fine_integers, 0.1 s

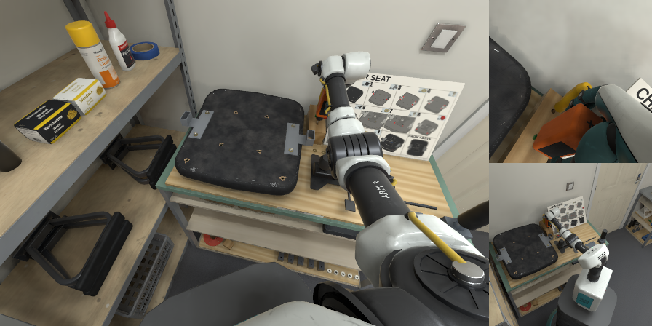R 618 -574 192, 0 0 -100, 85 -52 0, 58, tips 15 11 124, 24 84 126, 6 83 125, -10 40 66, -21 39 60. Base. Head -20 50. Camera 74 -32 677, 59 -22 -78, -34 -94 0
61812,-57394,19195,27391,15357,-3,5763,1512,1052,12448,2358,8353,12571,603,8278,12546,-994,3994,6596,-2099,3887,5989,0,0,0,-3480,8734

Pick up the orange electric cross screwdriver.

61810,-57399,19199,27392,15356,-6,4964,1509,1377,12448,2358,8006,12571,603,7764,12546,-998,4006,6575,-2074,3878,5984,-15,-9,-2,-3474,8734
